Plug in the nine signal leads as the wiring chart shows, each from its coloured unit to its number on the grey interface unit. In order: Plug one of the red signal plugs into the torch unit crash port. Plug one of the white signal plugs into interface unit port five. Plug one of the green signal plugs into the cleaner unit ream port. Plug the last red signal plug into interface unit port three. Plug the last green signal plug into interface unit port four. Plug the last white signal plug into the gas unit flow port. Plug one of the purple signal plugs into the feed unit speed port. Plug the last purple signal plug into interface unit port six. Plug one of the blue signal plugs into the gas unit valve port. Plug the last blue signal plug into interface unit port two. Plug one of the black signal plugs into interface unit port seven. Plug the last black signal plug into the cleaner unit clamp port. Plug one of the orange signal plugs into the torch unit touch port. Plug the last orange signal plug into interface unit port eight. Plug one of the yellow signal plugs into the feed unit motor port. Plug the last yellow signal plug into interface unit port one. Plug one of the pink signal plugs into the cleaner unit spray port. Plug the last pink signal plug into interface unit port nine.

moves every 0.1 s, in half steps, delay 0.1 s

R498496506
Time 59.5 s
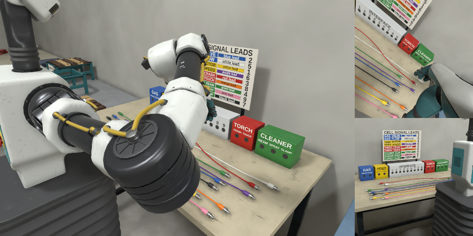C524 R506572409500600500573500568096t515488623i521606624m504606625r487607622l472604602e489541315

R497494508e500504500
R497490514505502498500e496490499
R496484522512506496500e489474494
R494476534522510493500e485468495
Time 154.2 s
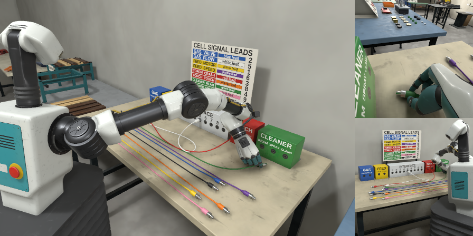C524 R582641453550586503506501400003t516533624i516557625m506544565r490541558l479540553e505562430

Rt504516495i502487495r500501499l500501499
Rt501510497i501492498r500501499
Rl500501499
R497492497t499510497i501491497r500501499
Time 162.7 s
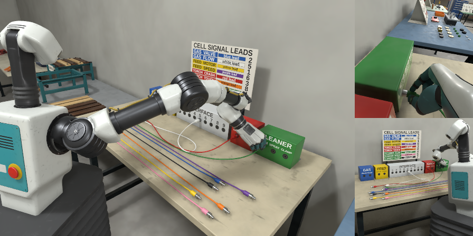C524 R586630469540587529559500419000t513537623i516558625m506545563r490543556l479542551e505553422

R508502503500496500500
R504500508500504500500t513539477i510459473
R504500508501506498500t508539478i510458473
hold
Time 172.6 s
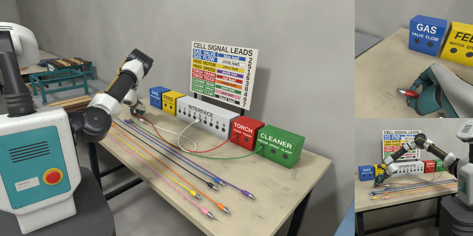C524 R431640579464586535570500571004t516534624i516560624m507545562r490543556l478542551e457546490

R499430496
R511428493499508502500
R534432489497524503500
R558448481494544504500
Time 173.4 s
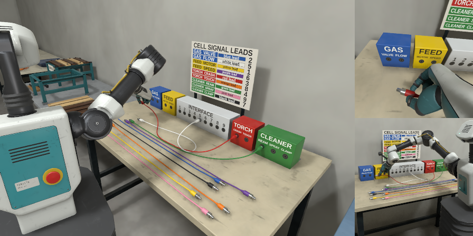C524 R449620574478587545594508532003t516535624i516560624m507545563r490543556l478542551e471542481

R589486443497576501500t502517494i503483493
R588488434498576499500i503482493
R583492428497576497500t502519493i502482493
R577494422496576492500
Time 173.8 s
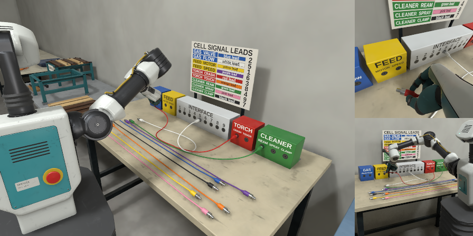C524 R468618562501588548598510481003t516535624i517559624m507545563r490543556l478542551e476545479

R569496416498576489500
R557496419498570487500
R546496427498560489500
R532496448497542490500
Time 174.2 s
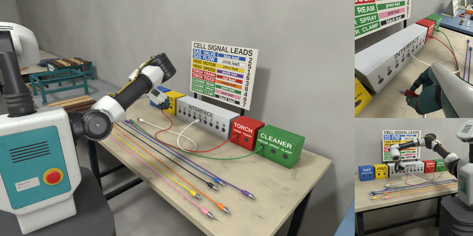C524 R482618546529587539577503436002t516535624i516559625m507545563r490543556l478542551e480550478

R517498472498520493500
Rt502515494i503485494
Rt501509497i501491497
Rt501507498i501493498
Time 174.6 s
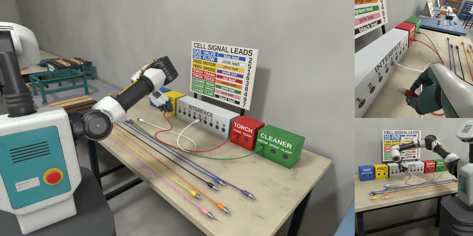C524 R485618541537587534568500426002t517535624i516559625m507545563r490543556l478542551e481551478

hold
hold
hold
B496496501
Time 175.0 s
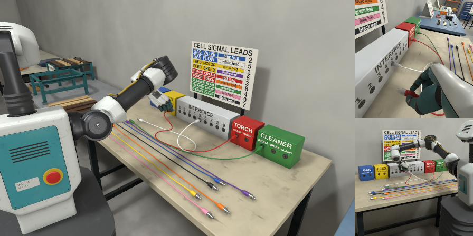C524 R485618541537586534568500426003t516534624i516559625m507545563r490543556l478542551e481551478

B490488502
B484481503
R508498496 B481477503
B482478502
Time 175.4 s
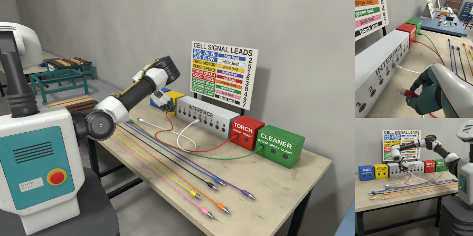C524 R491618541537586534568500427003t516534624i516559625m507545563r490543556l478542551e489551477

B487484502
hold
hold
hold
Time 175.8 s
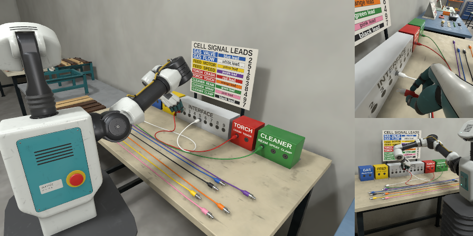C524 R499618540536586534568500427003t516535624i516559625m507545563r490543556l478542551e493550477

hold
hold
hold
hold
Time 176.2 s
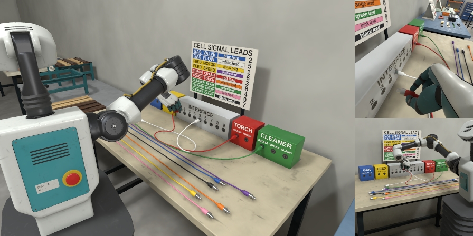C524 R498618541537586534568500427003t516535624i516559625m507545563r490543556l478542551e493551477

hold
hold
hold
hold
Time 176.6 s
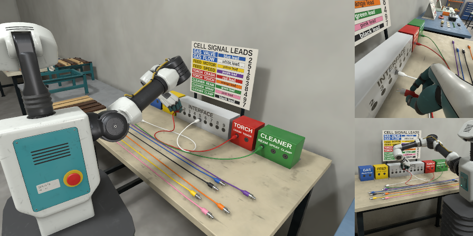C524 R497618541537586534568500427003t516535624i516559625m507545563r490543556l478542551e493550477

R508516501
R513536505500502500500
R517548511
R515546516502502501500
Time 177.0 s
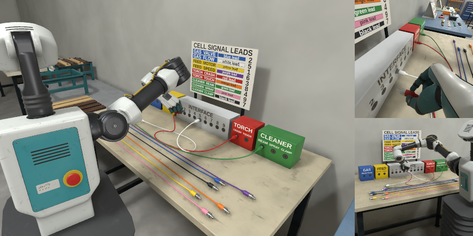C524 R499623542537587534568500427003t516535624i516559625m507545563r490543556l478542551e492553479

R517536519502502501500t501509497i501491497
R519524518
R514508509t502511497i502489496
Rt501509498i501491497
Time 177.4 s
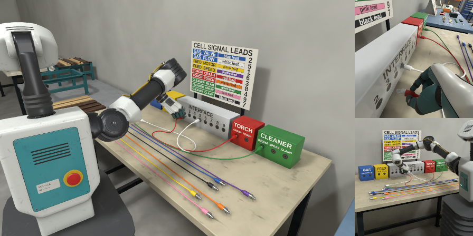C524 R503631546537586534567500426003t516535624i516559625m507545563r490543556l478542551e489554483

R499496496t501507498
Ri501492498
Rt501508498
hold
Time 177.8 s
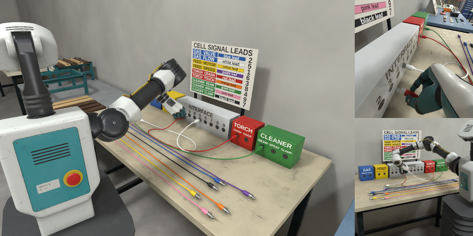C524 R503631546537586534567500426003t517535624i516559625m507545563r490543556l478542551e489554483

hold
R504494501500498500500t500509498i502491497
R509494505
R511494506500498500500
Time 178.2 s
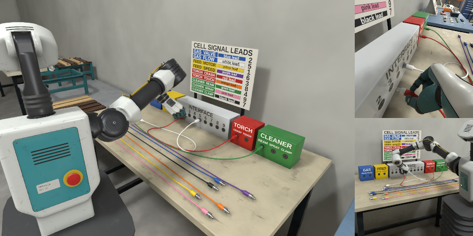C524 R504631547537586534568500426003t517535624i516559625m507545563r490543556l478542551e489554483

R509494505
R508496503
R504496501
R504496499
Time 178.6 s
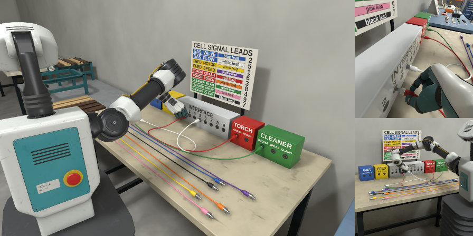C524 R506631548537587534568500427003t517535625i516559625m507545563r490543556l478542551e489555483

R504496499
R504496499
R504496501
Rt501511496i501488496
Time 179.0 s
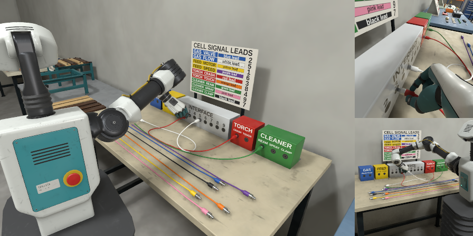C524 R506630549536587534568500427003t516535625i516559625m507545563r490543556l478542551e488555483

Rt502513495i502486495
Rt502515494i502484494
Rt503517494i503482493
Rt503519493i504481492
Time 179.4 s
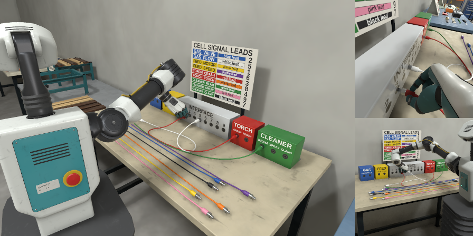C524 R507630549536587534568500427002t516536624i516559625m507545563r490543556l478542551e488555483

R496496494i504480492
R490496488t503519493
R486496484
Rt499508497i498494498
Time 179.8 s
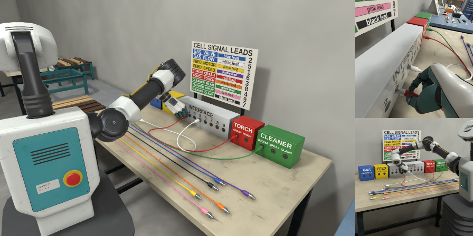C524 R505631548537586534568500427000t517542622i520551623m507545563r490543556l478542551e489555483

Rt500510496i499492496
Rt499498502i497503502m499498512r500498510l501497509
Rt500499502i499502502
Ri499502502
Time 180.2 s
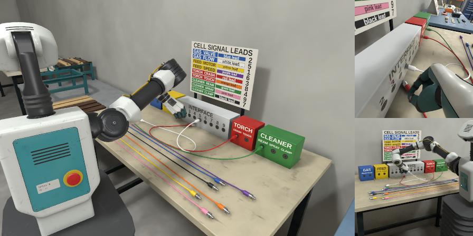C524 R505630547537586534568500427000t515541623i517553624m506543569r490541561l479540555e489555483

Rt500503501i500498501
Rt500503500i500496500
R500486494500504500500t500501500i500497500
R503464492498510499500t500495500i499503500
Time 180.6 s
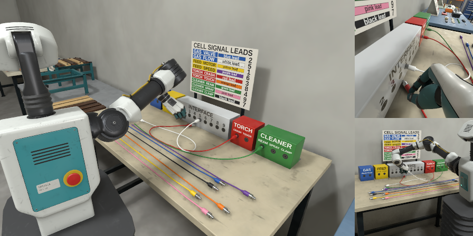C524 R505630547537586534568500427000t515541625i516554626m506543575r490541566l479539560e489554483

R503452491498526499500t500489500i499511500
R498462487496548499500t500487500i498514500
R489476490498562499500
R475484497503564499500i499506499
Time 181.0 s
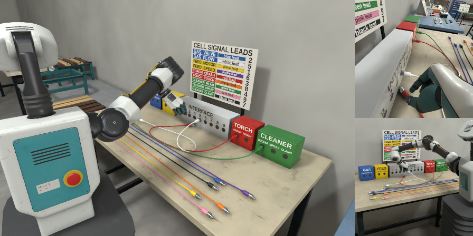C524 R505623545544587523548498412009t515530625i515563626m506543575r490541566l479539560e481553487

R474488501504548499500i500502499
R485492499502524501500
R496494494
R500494494502500501500
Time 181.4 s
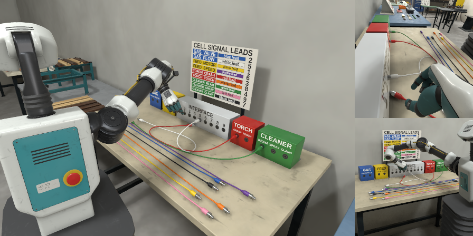C524 R501622545549586511522500402013t515527625i515566625m506543575r490541566l479539560e475556492

hold
hold
R516516497500504500500
R535534498500508500500
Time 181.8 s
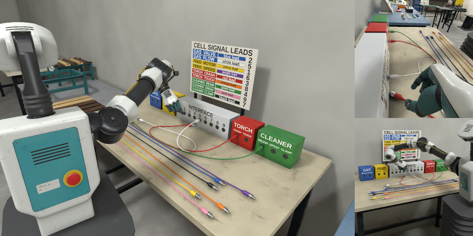C524 R501622545549586511522500402013t515527625i515566625m506543575r490541566l479539560e475556492

R550550497500510500500
R552552498500510500500
R536550496
R517542495500504500500
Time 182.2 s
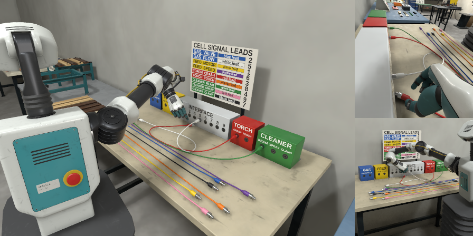C524 R511633545550587507515500401013t515527625i515566625m506543575r490541566l479539560e476566494

R504532495
R499522496
R498518495
R498514493
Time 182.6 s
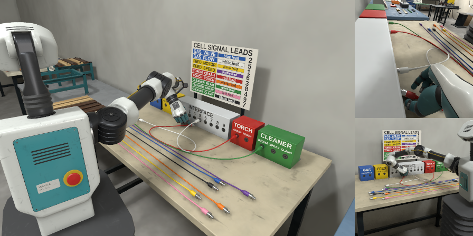C524 R513640545550587507514500401013t515527625i515566625m506543575r490541566l479539560e474570496

R498508493
hold
Rt499500499
Rt498500499
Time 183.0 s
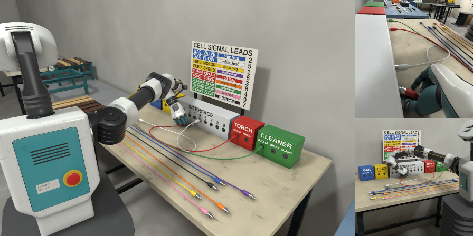C524 R512641545550587507514500401014t517527624i515566625m506543575r490541566l479539560e474571496

hold
Rt498505500i500496500
Rt498504500
hold
Rt498505500i500496500
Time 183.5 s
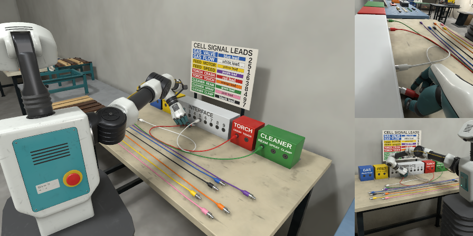C524 R512641545550587507514500401010t517529624i515563625m506543575r490541566l479539560e474571496

Ri500496500
R502500494t498505500i500496500
Rt498506499i500495500
Rt498506499i501495500
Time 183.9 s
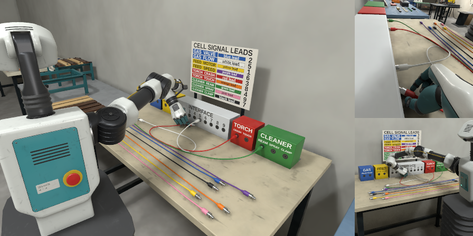C524 R512641545550587507514500401006t517531625i516560626m506543575r490541566l479539560e474571496

Rt498503499i500498499
R502498494t499511497i501491497m500500498r500500499l500500499
R501496496t500519493i503484493m500500497r500500497l500500497
Rt501523491i504480491l501500497
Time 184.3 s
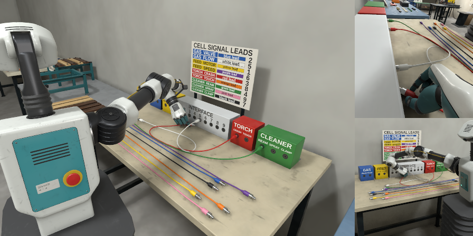C524 R512641545549587507514500401003t516533624i516559625m506544573r490541565l479539559e474571496

Rt501521492m500500497r500500497
R500494494i503479491m500500497r500500497l501501497
R499494496m500500497
Ri502478491m500500497r500500497
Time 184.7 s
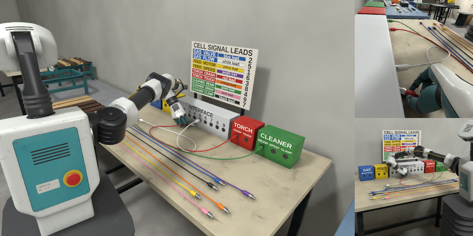C524 R512641545549587507514500401002t516535624i516559625m506544570r490541561l479540555e474571496

Rt502514496i503485495m500500497r500501497l500500498
Rt501508498i501490497m500500497l500500498
Rm500500497r500501497l500500498
R496492492m500500497l500501498
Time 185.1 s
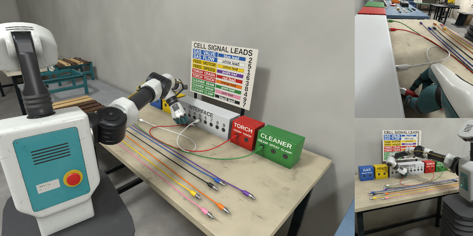C524 R512641545550587507514500401003t516534625i516559625m506544566r490541558l479540553e474571496

R490488488t501510497m500500497
R483474481m500501498r499501499
R482454479
R481436476
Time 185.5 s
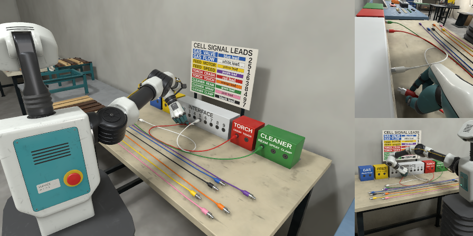C524 R510637543549587507514500401004t516534624i516559625m506545563r490542556l479541551e477565493

R480430478
R482428479498490499500
R482426481496474501500t502512496i502488496r500501499l500501500
R476434485496456501500t502510497i502490497m500500499
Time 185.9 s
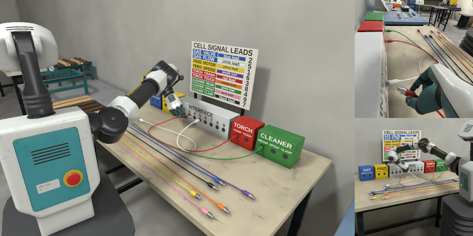C524 R506623539548587510523499403004t516534624i516559625m506545563r490542556l478541551e483555487

R469452493497440501500t502512496i502488496
R468480499500436500500t501514496i502486495
R473506505503438499500t501512497i502488496
R486534510504456499500t501514496i502486495
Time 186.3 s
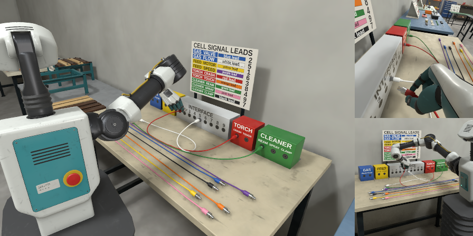C524 R500618540540587529561499421003t517534625i516559625m506545562r490543556l478542551e491550479

R503556516t501512496i502488496
R518558519t500509497i501490497
R524542522500500500500t501510496i502489496
R520522516t501513496i502487495
